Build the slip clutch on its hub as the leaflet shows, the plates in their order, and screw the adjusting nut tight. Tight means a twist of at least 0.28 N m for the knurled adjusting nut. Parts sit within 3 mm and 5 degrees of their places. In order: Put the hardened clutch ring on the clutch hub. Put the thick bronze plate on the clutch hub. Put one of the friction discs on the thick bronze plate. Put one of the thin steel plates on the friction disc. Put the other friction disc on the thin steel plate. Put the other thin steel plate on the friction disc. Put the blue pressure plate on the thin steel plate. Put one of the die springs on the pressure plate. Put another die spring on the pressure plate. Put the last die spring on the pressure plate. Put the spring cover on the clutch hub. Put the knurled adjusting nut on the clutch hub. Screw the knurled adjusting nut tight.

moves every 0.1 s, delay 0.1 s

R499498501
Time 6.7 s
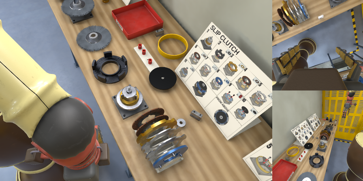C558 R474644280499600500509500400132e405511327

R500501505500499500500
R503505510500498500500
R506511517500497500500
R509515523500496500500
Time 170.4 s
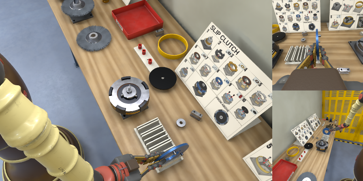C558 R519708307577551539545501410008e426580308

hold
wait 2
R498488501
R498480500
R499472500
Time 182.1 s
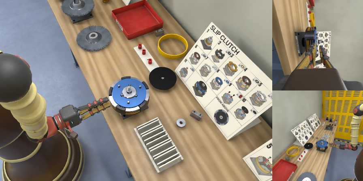C558 R465715370587508549508400503013e424608325

hold
hold
R498492502499502501504
R497485503499505502505
R497479505498508504500
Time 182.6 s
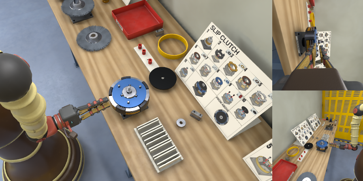C558 R464714370587509548508400504013e424607326

R498475507497510506508
R499473509497510508500
R500475512497510509500
R502477515496509511500
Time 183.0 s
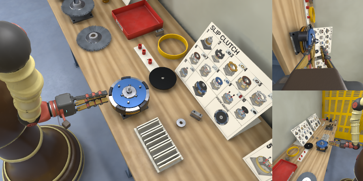C558 R464705373592519536518402506021e426592338

R505479517496508512505
R508481519496508513500
R510484520497508513500
R512486520497508513500
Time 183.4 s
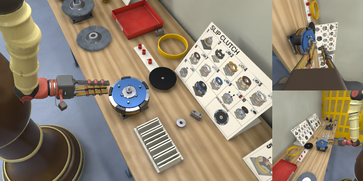C558 R466696379590537523536407508026e426570361

R512489520496508514500
R512492521496504515500
R511494521497500515505
R512495521497497515500
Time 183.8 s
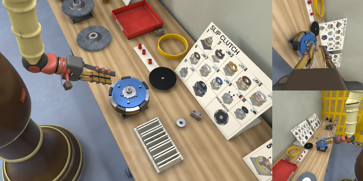C558 R472692390581557512557418509026e417547381

R512495522497496515500
R513495523497495516500
R514495523497495516505
R515496523497496515496
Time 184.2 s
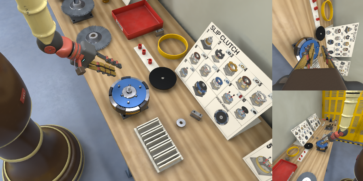C558 R477691398568572513571431515032e413538384

R515498524497496515500
R517500525496496515500
R518503524495496515500
R515504522496497513500
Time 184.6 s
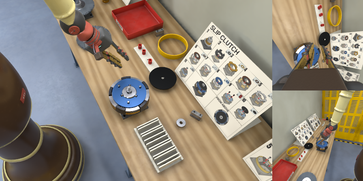C558 R486691410547588512584452524028e414535390

R513504518498497510500e522508513
R511505516498498509500
R515507519497497510500
R517512524495497512505
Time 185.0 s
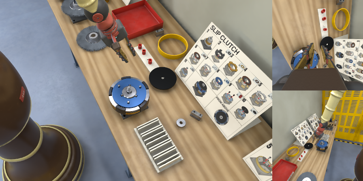C558 R492694418531595510590467529028e422539395

R523512528495496512500
R525515529496496511503
R525520528497496509500
R525523527497495509500
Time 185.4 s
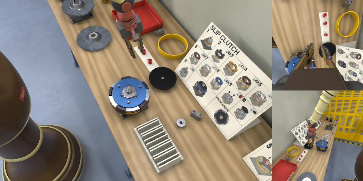C558 R501700429515599504592484535033e429549401

R524526525497495508500
R523528522497496507500
R518529516498497505500
R513527511
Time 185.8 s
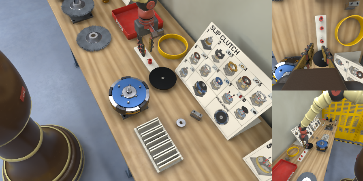C558 R513714441500600499591500542031e440577410

R508522506501499499500
R505515502
R502507500501499498504
hold
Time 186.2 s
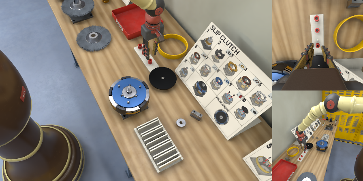C558 R517723444499600499590501543031e442586411

R499499499
hold
hold
R499498499500500500497
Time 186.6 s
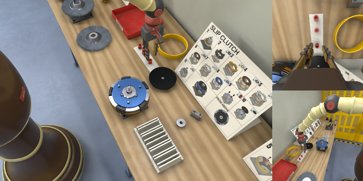C558 R517723444500600499590500544035e442586411

hold
hold
R499497499500500500507
hold
R498499498
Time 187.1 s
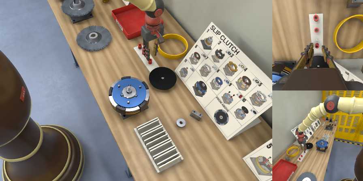C558 R518723444500600499590500544032e442587411

R498502497
R498504497
R499504498
R498504498
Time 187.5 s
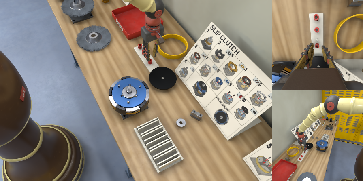C558 R517725444500600499590500544032e442587411

R499503498
R499503498
R499503499
R499504499
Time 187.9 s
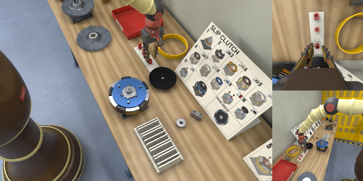C558 R517727443500600499590501544032e443590411

R499504499
R499504499
R499504499
R499504499
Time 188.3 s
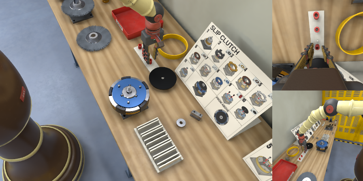C558 R517730443500600499590501544032e443592411

R499503499
R498503498
R498504498
R498503498
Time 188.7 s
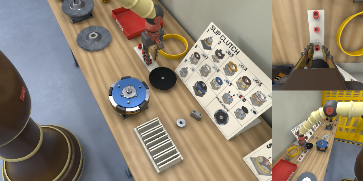C558 R517732443500600499590500544032e443594411

R499502499
hold
R499499499
hold
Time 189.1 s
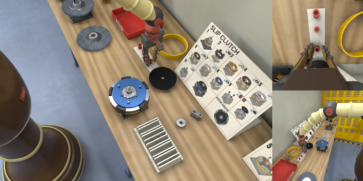C558 R517734443500600499590501544032e443595411

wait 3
R498498498
R498497497
hold
hold
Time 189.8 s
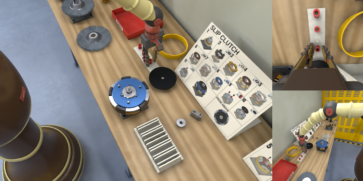C558 R517734443500600499590500544032e443595411

hold
R499498499500500500481
hold
R499498499
hold
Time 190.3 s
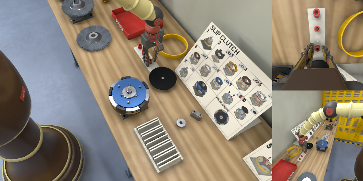C558 R517734443500600499590501544032e443595411

hold
hold
hold
hold
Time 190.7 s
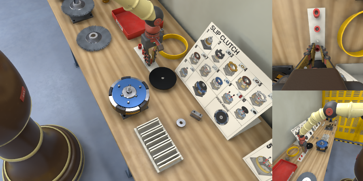C558 R517734443500600499590501544018e443595411

hold
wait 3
R499491499
R499483498
R498473497
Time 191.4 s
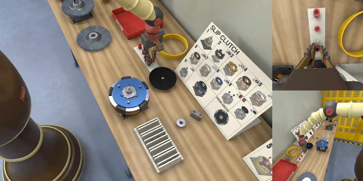C558 R517733443500600499590501544018e443594411

R496467496
R497459492
R496455487
R494457482
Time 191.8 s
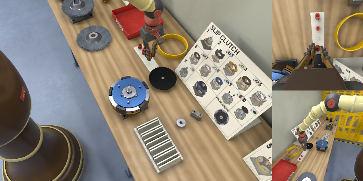C558 R517718440501600499590500544018e440577408

R492462478
R490472475
R490480474
R488486470
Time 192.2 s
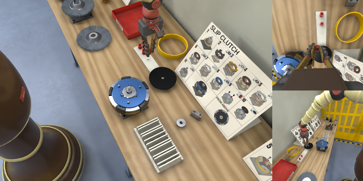C558 R513704431501600499590500544018e437564402

R488487466
R486489461
R485489458
R484491457
